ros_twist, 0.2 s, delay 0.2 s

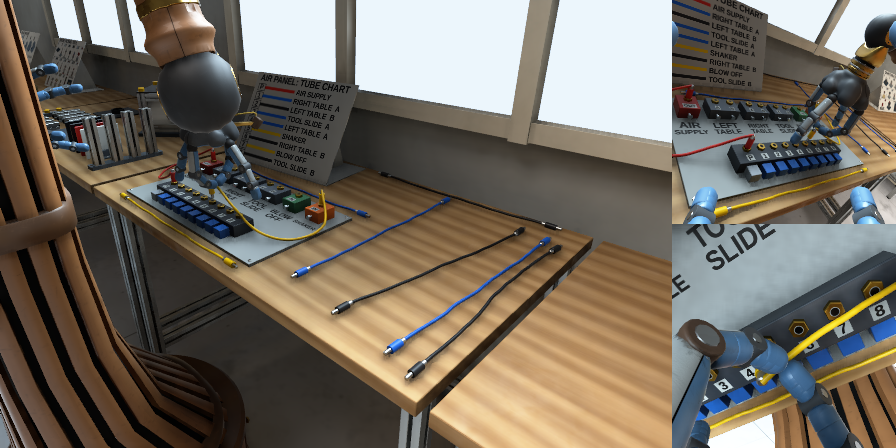R 311 -48 91, 0 0 -100, -96 -27 0, 0, tips 0 -10 166, 121 0 174, 0 9 166, -120 0 175. L 122 297 244, 84 -55 2, -19 -26 95, 195, tips 0 110 179, 110 0 179, 0 -109 179, -109 0 179. Camera -220 -1006 505, 63 64 -44, 72 -70 0

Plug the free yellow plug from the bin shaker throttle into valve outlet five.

right_twist: {linear: {x: 0.000, y: 0.000, z: 0.000}, angular: {x: 0.00, y: 0.00, z: 0.00}}
right_gripper: {position: 0.000}
right_thumb: {thumb_x: 0.000, thumb_y: 0.000, thumb_z: 0.000}
right_index: {index_x: 0.000, index_y: 0.000, index_z: 0.000}
right_middle: {middle_x: 0.000, middle_y: 0.000, middle_z: 0.000}
right_ring: {ring_x: 0.000, ring_y: 0.000, ring_z: 0.000}
left_twist: {linear: {x: 0.000, y: 0.000, z: 0.000}, angular: {x: 0.00, y: 0.00, z: 0.00}}
left_gripper: {position: 0.195}
left_thumb: {thumb_x: 0.000, thumb_y: 0.000, thumb_z: 0.000}
left_index: {index_x: 0.000, index_y: 0.000, index_z: 0.000}
left_middle: {middle_x: 0.000, middle_y: 0.000, middle_z: 0.000}
left_ring: {ring_x: 0.000, ring_y: 0.000, ring_z: 0.000}
